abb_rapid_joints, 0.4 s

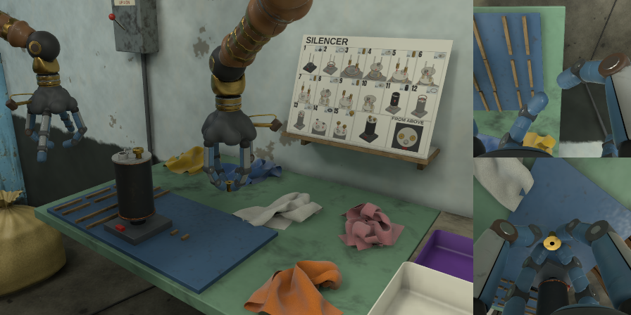R joints 40 75 -119 91 71 -62 -107, 651 -197 153, 1 0 -100, -97 22 -1, 20, tips 0 -20 179, 20 0 179, 0 20 179, -20 0 178. L joints 65 77 -126 113 61 -63 14, 513 325 171, 0 0 -100, -70 71 0, 24, tips 0 22 163, 146 0 157, 0 -22 163, -146 0 158. Torso joints 621. Base. Camera -64 -776 540, 74 58 -33, 61 -79 0
T_ROB_R: MoveAbsJ [40.2,74.6,-119.1,91.5,71.2,-62.3,-107.1], vmax, fine, tool0;
T_ROB_R: g_MoveTo 20.4;
T_ROB_R: Set_thumb [0.0,-20.0,178.6];
T_ROB_R: Set_index [20.3,0.3,178.6];
T_ROB_R: Set_middle [-0.1,20.0,178.6];
T_ROB_R: Set_ring [-19.7,0.1,178.3];
T_ROB_L: MoveAbsJ [64.9,77.5,-126.4,113.4,61.1,-63.2,14.5], vmax, fine, tool0;
T_ROB_L: g_MoveTo 24.0;
T_ROB_L: Set_thumb [0.0,22.0,163.3];
T_ROB_L: Set_index [145.9,0.2,157.3];
T_ROB_L: Set_middle [-0.1,-21.6,163.4];
T_ROB_L: Set_ring [-145.7,-0.1,157.9];
Set_torso [620.8];
Set_base [0.0,0.0,0.0];

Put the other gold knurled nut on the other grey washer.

T_ROB_R: MoveAbsJ [35.4,79.3,-119.0,100.5,72.4,-64.3,-119.1], vmax, fine, tool0;
T_ROB_R: g_MoveTo 5.4;
T_ROB_R: Set_thumb [0.0,-11.0,173.9];
T_ROB_R: Set_index [6.5,-0.7,171.7];
T_ROB_R: Set_middle [0.8,5.7,171.2];
T_ROB_R: Set_ring [-6.5,0.5,171.4];
T_ROB_L: MoveAbsJ [64.9,77.4,-126.5,113.4,61.0,-63.2,14.5], vmax, fine, tool0;
T_ROB_L: g_MoveTo 24.1;
T_ROB_L: Set_thumb [0.0,22.1,163.3];
T_ROB_L: Set_index [145.2,0.2,157.9];
T_ROB_L: Set_middle [-0.1,-21.7,163.3];
T_ROB_L: Set_ring [-145.0,-0.1,157.8];
